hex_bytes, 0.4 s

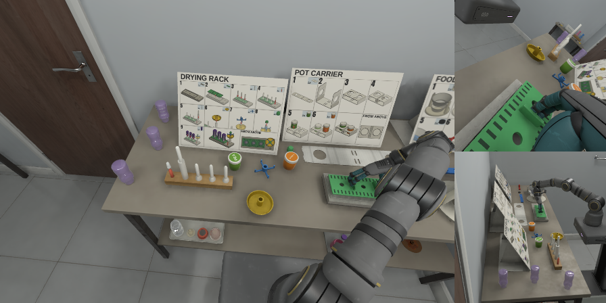R 472 622 376, -1 100 -9, -99 0 12, 73, tips 13 -4 104, 18 81 105, 3 81 105. Base. Head 5 50. Camera 683, 0 77 64, 100 0 0

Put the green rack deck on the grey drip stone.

7F97F1857800800800470800800800800800800800800800800800800800800
